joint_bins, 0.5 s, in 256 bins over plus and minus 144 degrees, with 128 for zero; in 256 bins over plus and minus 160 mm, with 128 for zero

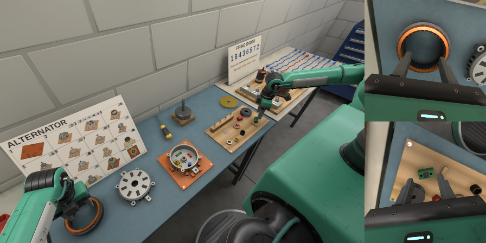R joints 108 79 -122 124 -95 76 6, 432 -398 56, 0 1 -100, -63 78 0, 48. L joints 94 85 -103 106 -93 81 25, 473 539 62, 0 0 -100, 7 -100 0, 56. Torso joints 644. Base. Camera 112 369 700, 57 -41 -71, -58 -82 1

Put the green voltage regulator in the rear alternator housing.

126 128 127 128 126 126 128 112 128 128 128 128 128 128 128 130 128 128 128 128
